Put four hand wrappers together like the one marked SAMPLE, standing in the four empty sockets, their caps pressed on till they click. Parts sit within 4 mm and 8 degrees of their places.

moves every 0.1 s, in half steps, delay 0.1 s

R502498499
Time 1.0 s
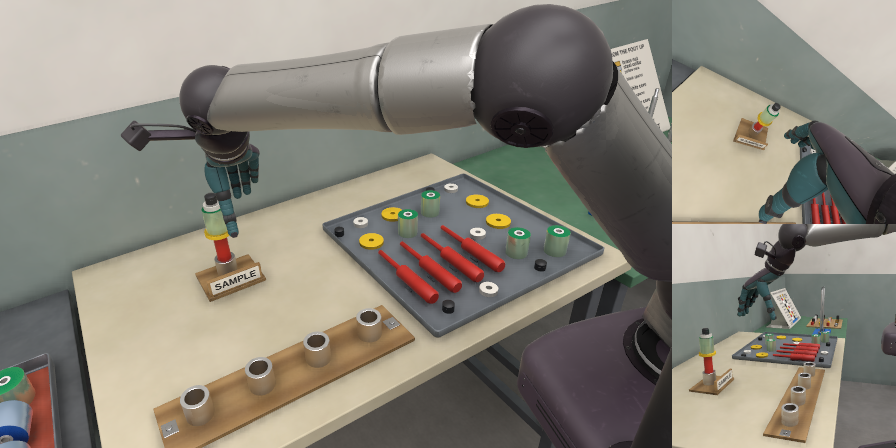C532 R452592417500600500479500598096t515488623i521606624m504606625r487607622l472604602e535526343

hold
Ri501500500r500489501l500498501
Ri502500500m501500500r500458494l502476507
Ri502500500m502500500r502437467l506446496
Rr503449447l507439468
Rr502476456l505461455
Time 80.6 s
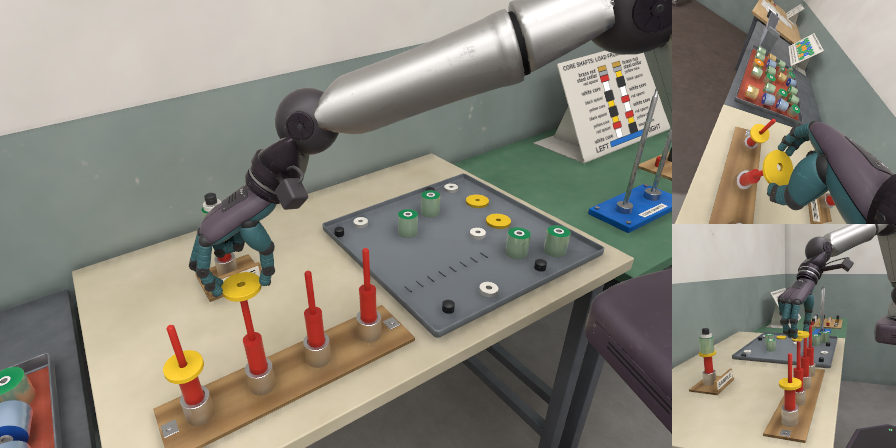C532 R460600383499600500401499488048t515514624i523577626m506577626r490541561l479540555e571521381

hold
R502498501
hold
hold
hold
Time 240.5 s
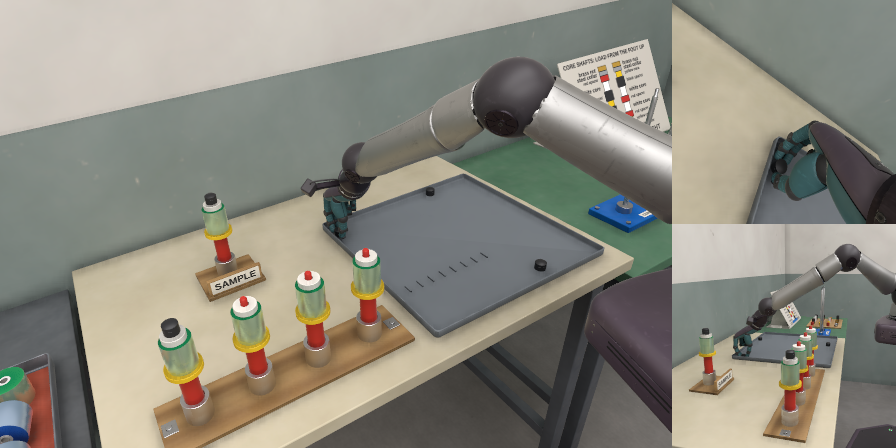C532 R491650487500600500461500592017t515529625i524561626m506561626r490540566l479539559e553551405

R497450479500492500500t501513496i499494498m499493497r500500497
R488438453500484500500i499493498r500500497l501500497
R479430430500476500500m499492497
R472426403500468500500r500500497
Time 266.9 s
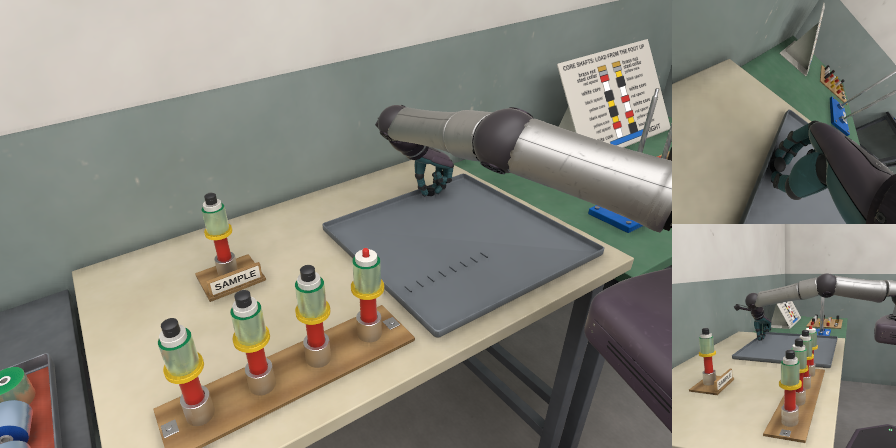C532 R549649527500600500589500546017t515530625i524563626m507561626r490540566l479539560e562578432

Rt500503499i499496499m500498499
R501498498t501511497i499494498m500497498r500501499l500500499
R502490499t501517495i499492497m499496497r500500497l501500497
R501480498499498502500i499493498
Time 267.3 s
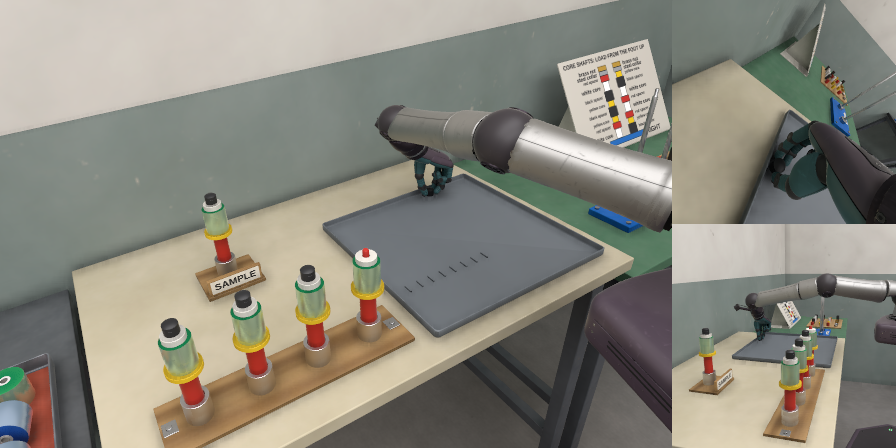C532 R549649527500600500588500547015t515530625i524561626m507559625r490540565l478539559e561578432

R500468492499494502500t502514496i499492498m499495498r500500497
R495456480500488500500r500500497l501500497
R486446459500476500500i498489497
R478440436500466500500t503512497r500500497e455414407
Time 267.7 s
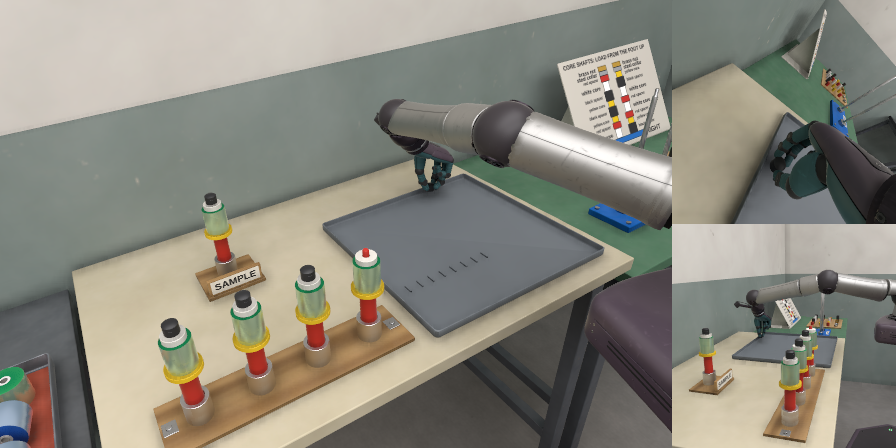C532 R549645525500600500587500550013t514533624i525562626m506558625r490540561l479539556e560574430

R469438415500456500500r500500497l500500498
R465438399500450500500t503514496i497489496l500500498
R463438391500446500500t503516495m500495498r500501498l500500498
R461440384500444500500t504518494i497488495l500501498
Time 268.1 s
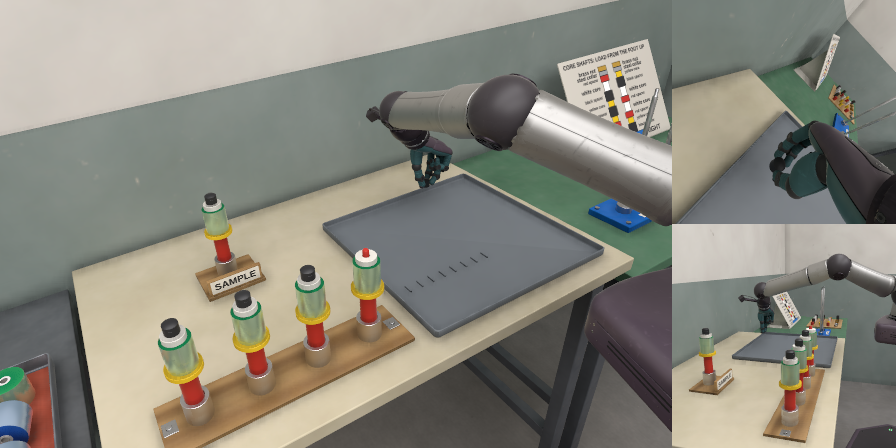C532 R543636513500600500573500568013t514532624i524562626m506557625r491540558l479539553e554560414

R459442383500442500500i498488496r499501499
R457444383501442498500r499501499
R457444383501442498500i498487496l500501499
R456444378500442500500
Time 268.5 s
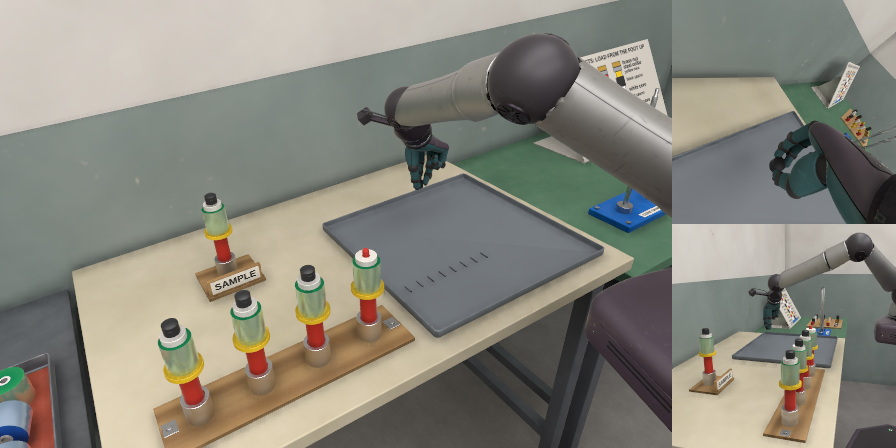C532 R537627495500600500549500587012t515533624i525562626m506557625r490541557l479540552e554543395

R456444378500442500500r500501499
R458446381500444500500
R458448381500444500500
R459448383498444499500
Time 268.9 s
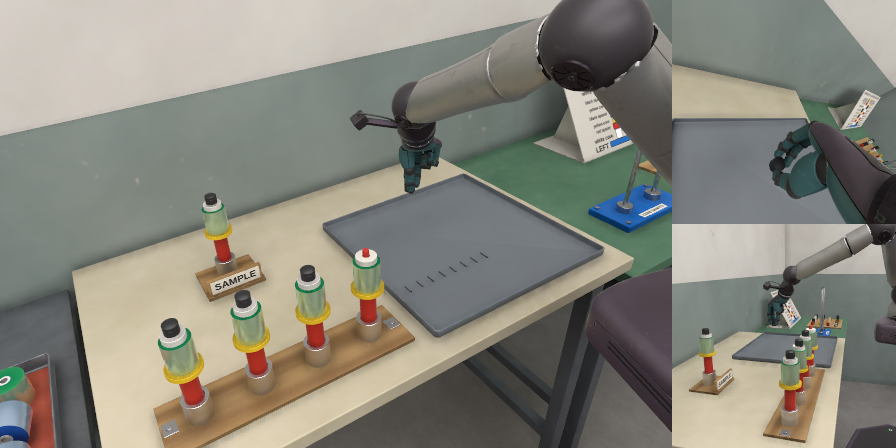C532 R530618477500600500520500598012t515533624i525562626m506557625r490542556l478541551e562529379

R458446381498442499500
R458444381500442500500
R456444380500442500500
R456444378500442500500
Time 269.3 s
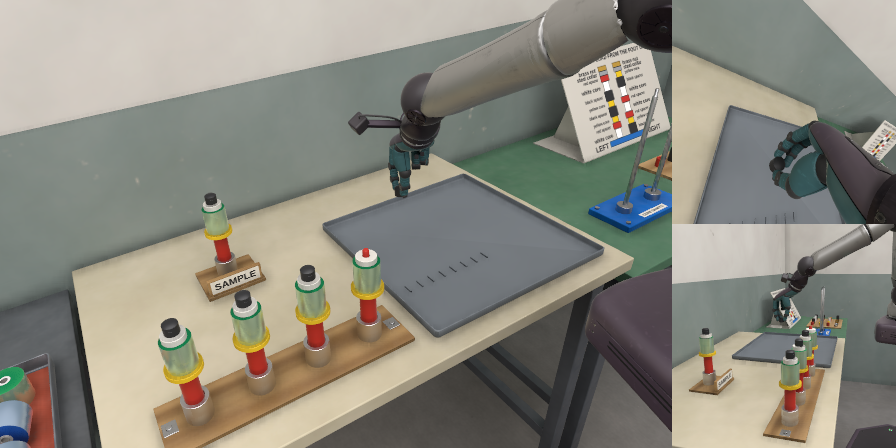C532 R523610459500600500489500599012t515533624i525562626m506557625r490542556l478541551e574518370

R456444378498442499500t503517495i497486495r500501500l500501500
R456444378498442499500
R454442380499442502500
R454444380499442502500
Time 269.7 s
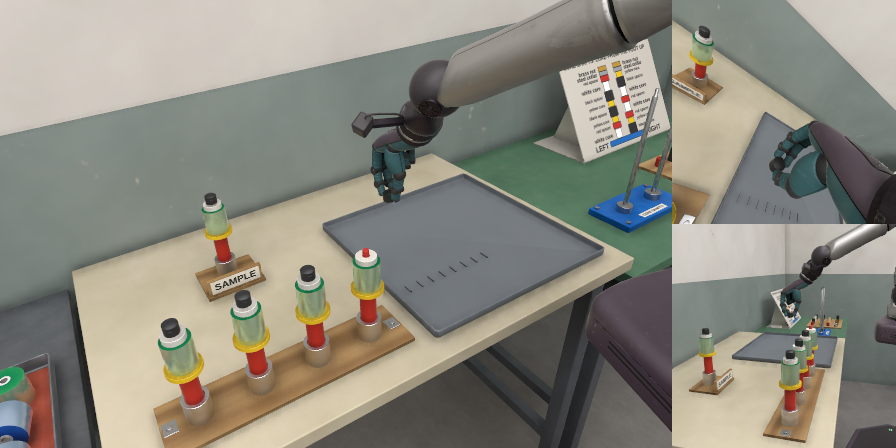C532 R516602440501600500459500591012t515533624i525562626m506557625r490543556l478542551e588510365

R454448380499444502500
R455454382500444500500
R460462388500448500500
R465472397500452500500
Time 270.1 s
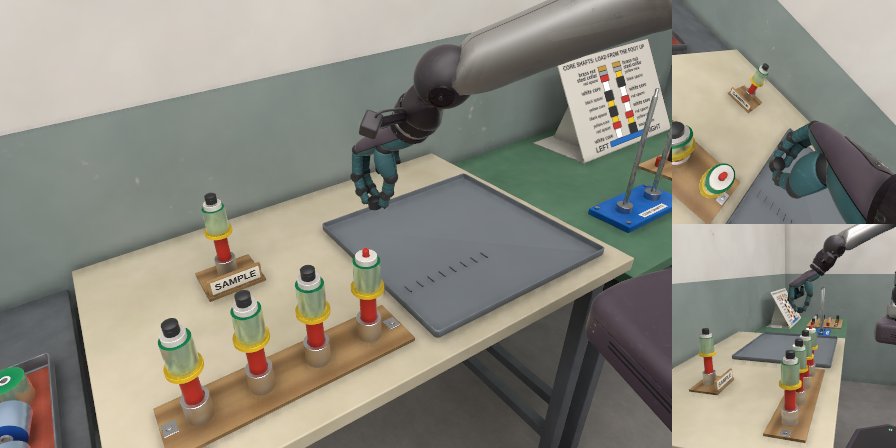C532 R508594422500600500434500575012t514533624i525562626m506557625r490543556l478542551e599505366

R475490417498460499500
R482508437498470499500
R490522462
R496528478
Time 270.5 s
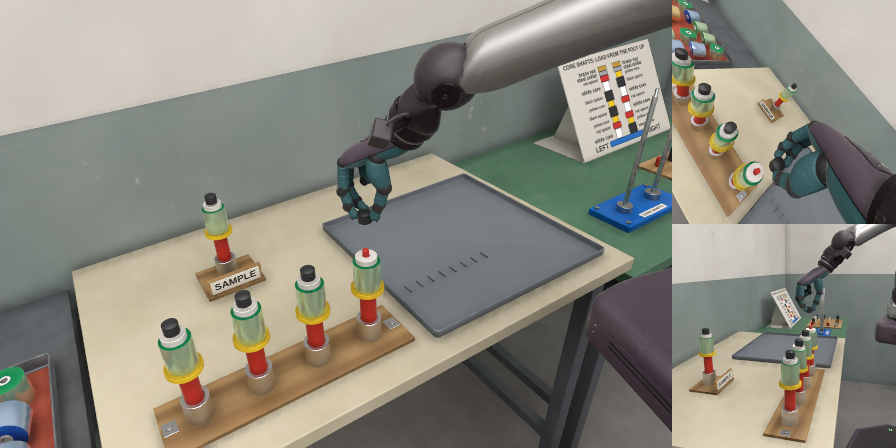C532 R504593409501600500420500559012t514533624i525562626m506557625r490543556l478542551e604504367

R500524492
R503516497499498502500
R502508499
Rt504517494i496485495m501497499
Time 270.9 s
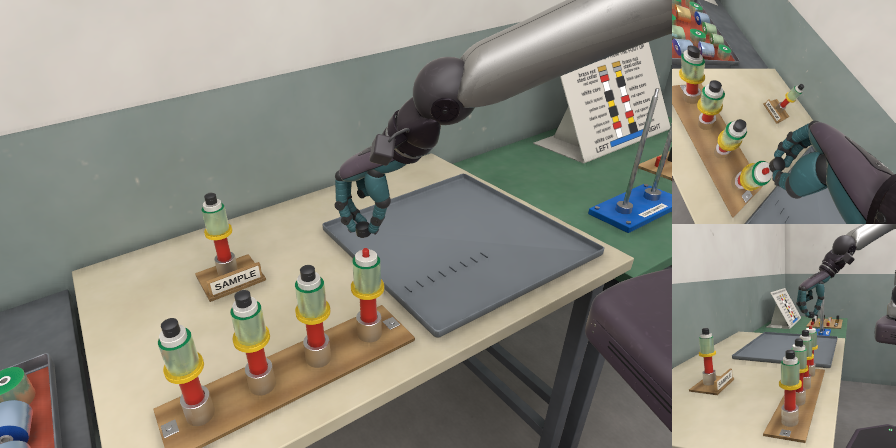C532 R503596407500600500418500557012t514533624i525562626m506557625r490543556l478542551e602504367

R502502499
hold
hold
Rt503512497i498488496m500499500
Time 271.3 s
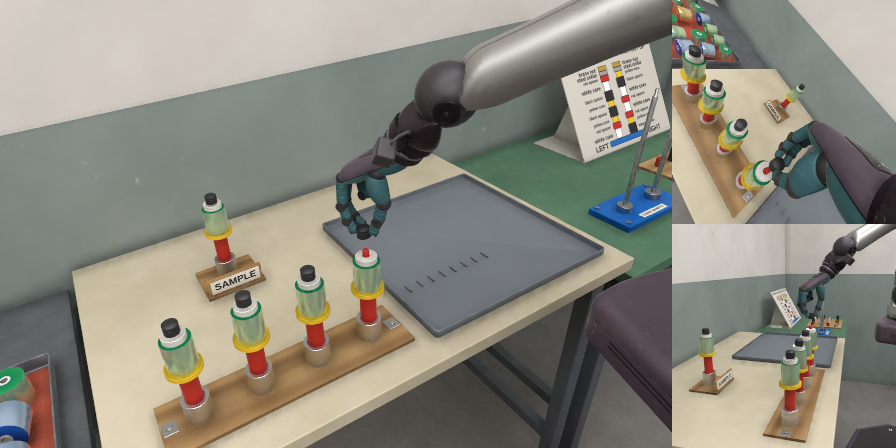C532 R504597407500600500418500557013t515532624i524562626m507557625r490543556l478542551e602504367

hold
hold
R504504501499500504500t503513496m500499499
R505510503500500506500
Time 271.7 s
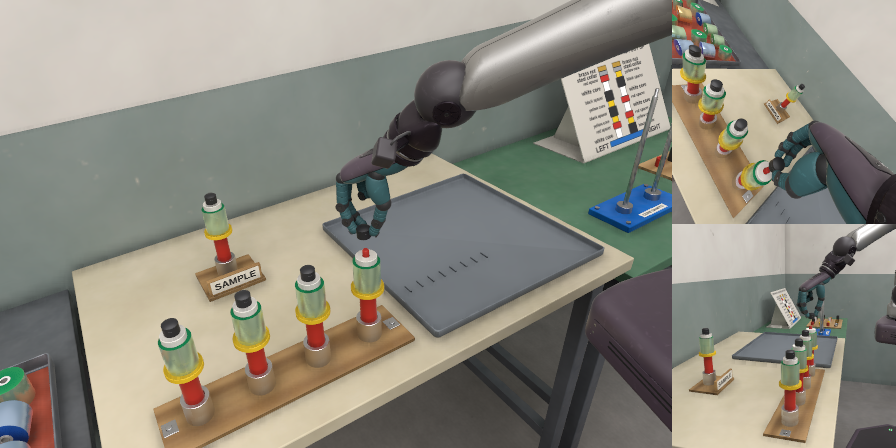C532 R504597407500600500418500557013t515532625i524562626m507557625r490543556l478542551e602504367

R507520504499500510500
R507526506498500514500
R507528504
R506526502
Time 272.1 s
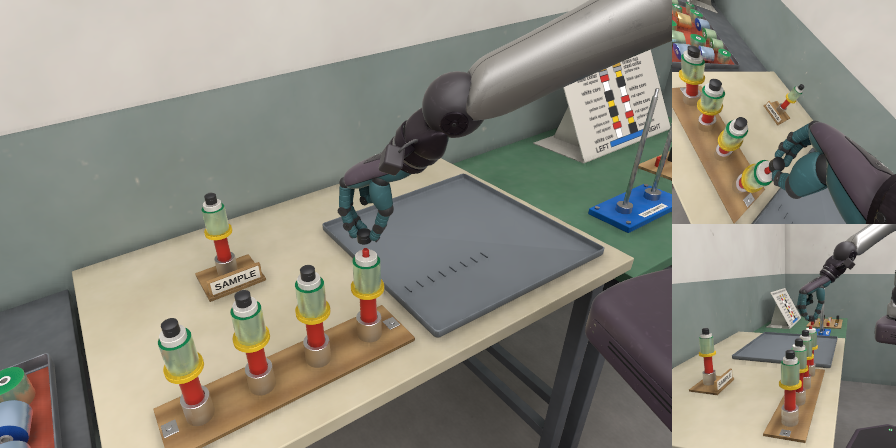C532 R504600408495600499418496557013t515532624i524562626m507558625r490543556l478542551e602504367

R504520499
R502516499
R502512501
R502510501
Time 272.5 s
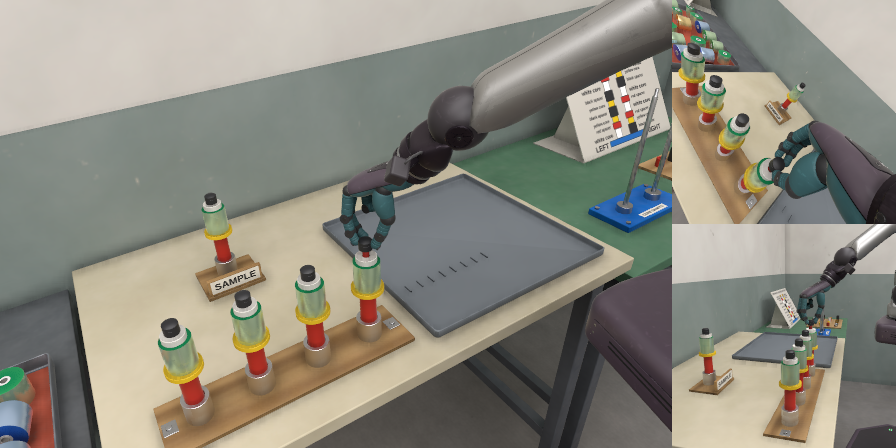C532 R504603408493600499418495557013t515532624i524562626m507558625r490543556l478542551e601505367

hold
hold
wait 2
R504502499
R504506499
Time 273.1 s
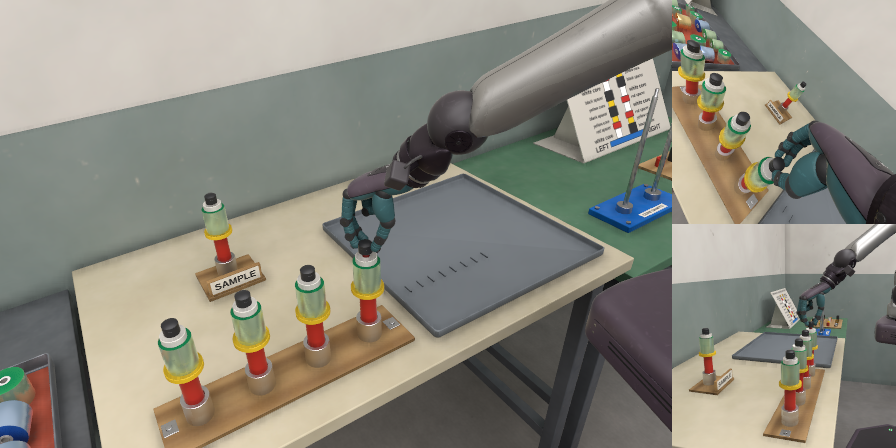C532 R504605408493600499418495557013t515532624i524562626m507558625r490543556l478542551e600505367

R502510499
R502510499
R500508500
R502506501
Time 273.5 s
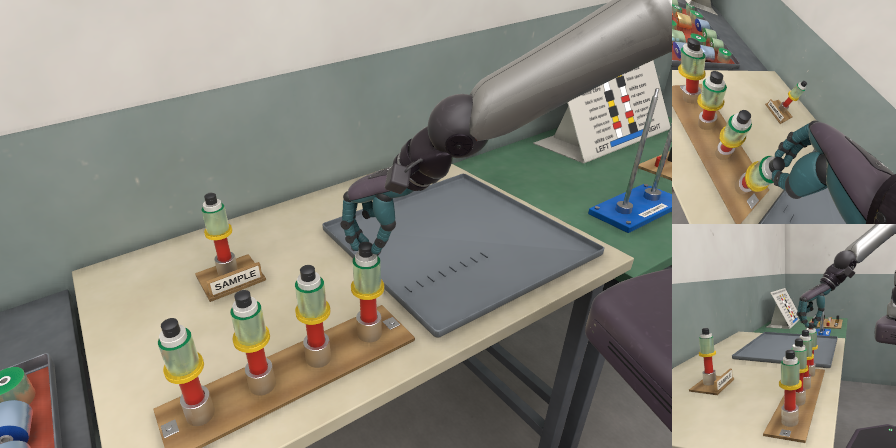C532 R504606408493600499418495557013t515532624i524562626m507558625r490543556l478542551e599505367

R502506501t502513496m500499500
Rt502515495i498487495
R502504499t502517494i498486495m500497499
Rt502518494i497485495
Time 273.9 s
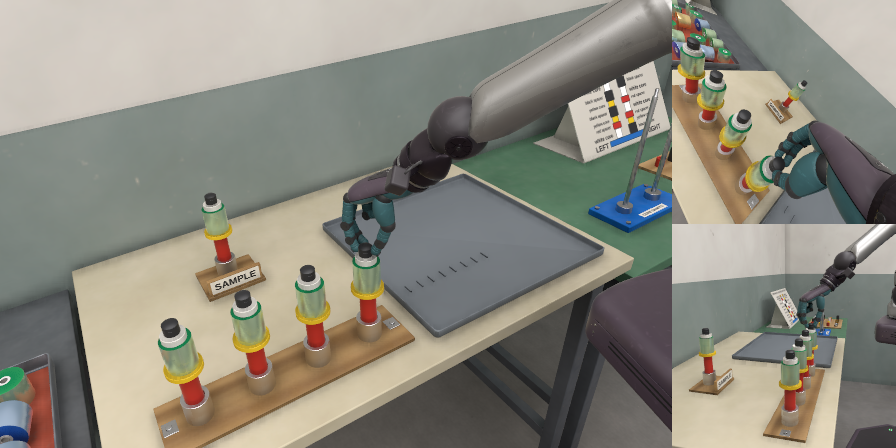C532 R504606408492600499418494557013t515532624i524562626m506558625r490543556l478542551e599505367

hold
Rt503517495
R502498501
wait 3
R502502499t502515495i498487495
R502504499500502500500t501506499i499495499m500499500
R502502499t500499500i500501500m500501500
R502498499t500497500i500503500m500503500
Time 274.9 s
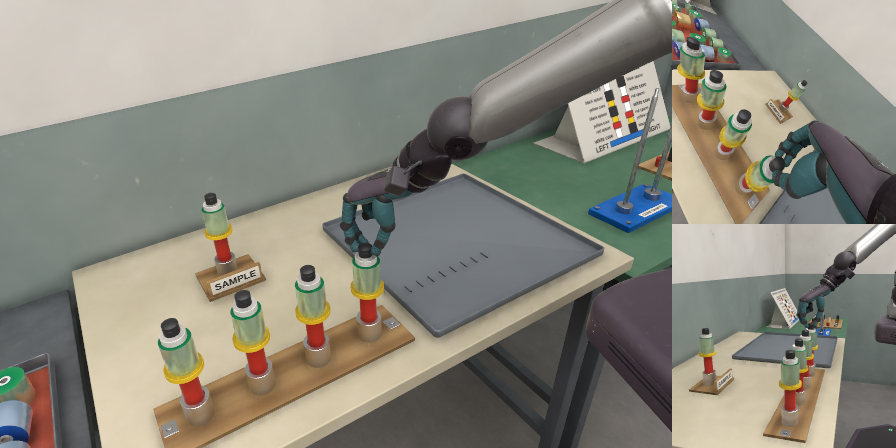C532 R504606408493600499418494558014t515532625i524563626m507558625r490543556l478542551e599505367

R504488501t500495500i500505500m500505500
R504474501t500486500i500513499m500517500r500499502l500498503
R503452503t500476500i499522499m500526500r500498506l500499503
R504434509t500478499i500521499m500523500r500499505l501498506
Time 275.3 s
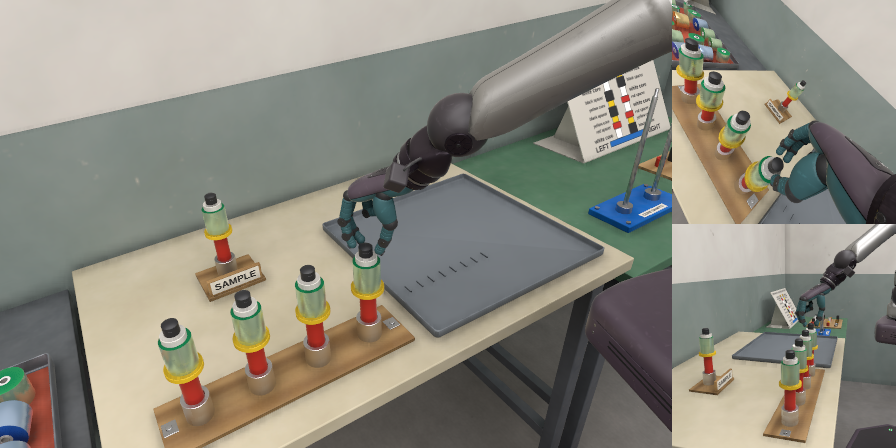C532 R504605408493600499419495558034t515522625i524572626m507569625r490542557l478541552e600505367

R511418530t500486500m500515500r500499503l500499504
R518414555i500505500r500500502l500500503
R524424573i500501500r500500502l500500502
R524438579r500500502
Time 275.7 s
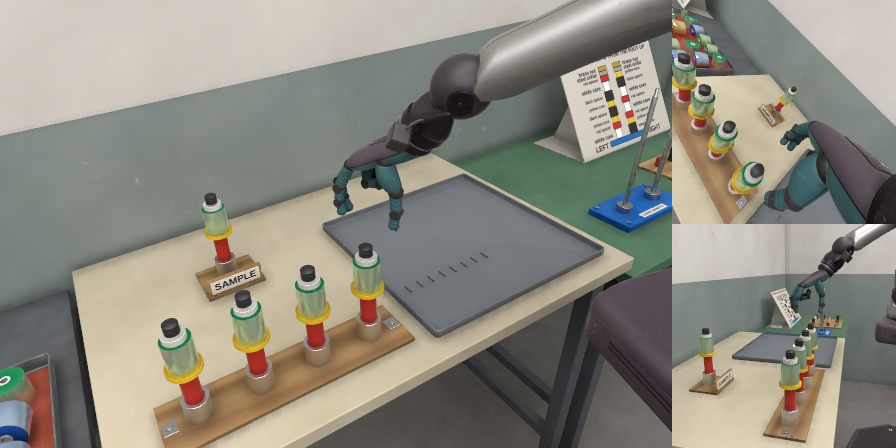C532 R506593413493600499419495558071t515504625i524590625m507589625r490541562l478540557e606503369

R524458573r500500502
R522470564r500500502l501500501
R518482548
R515486535r500499501
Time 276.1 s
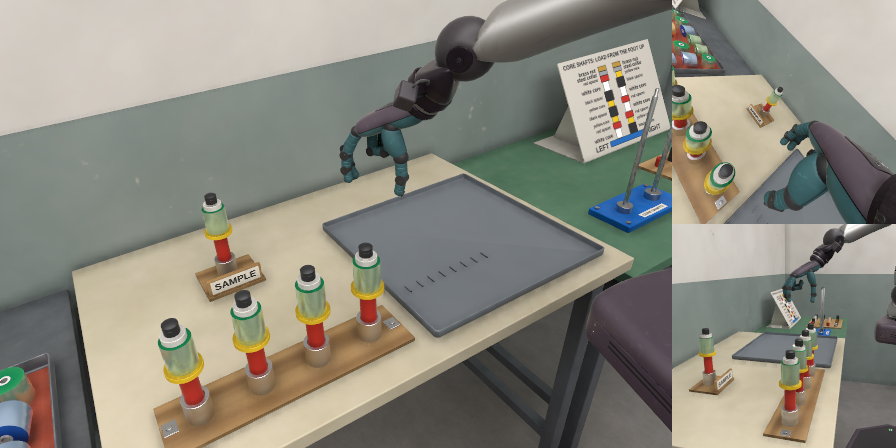C532 R509586424493600499419495558071t515504625i524590625m507589625r490541565l479540559e609502373

R510492523r500499501l500499501
R507494514
hold
hold
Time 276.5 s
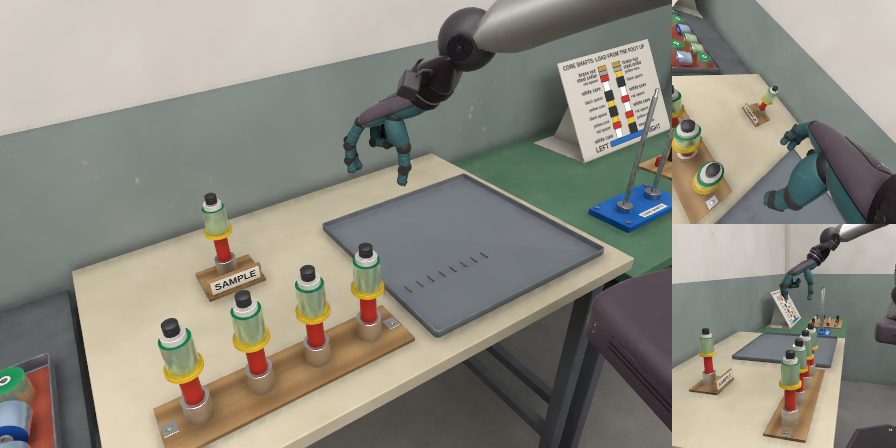C532 R510585428493600499419495558071t515504625i524590625m507589625r490540566l479539560e610502374

hold
hold
hold
hold
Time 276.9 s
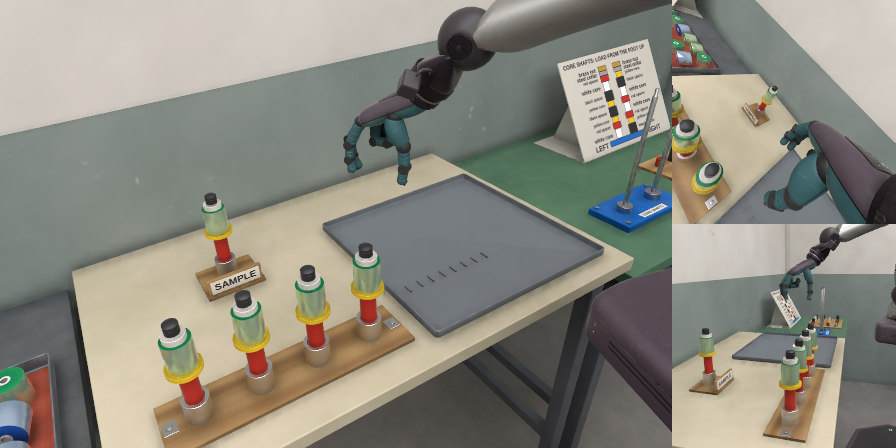C532 R510585428493600499419495558071t515504625i524590625m507589625r490540566l479539560e609502374

hold
hold
hold
hold
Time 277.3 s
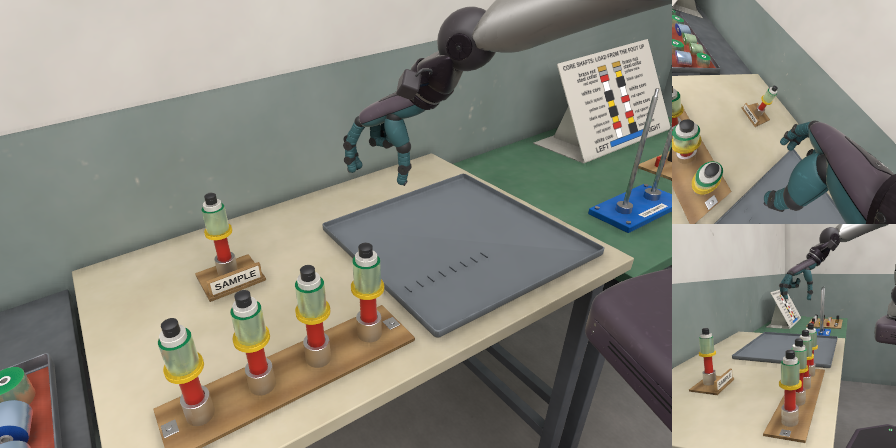C532 R510585428493600499419495558071t515504625i524590625m507589625r490540566l479539560e609502374

done
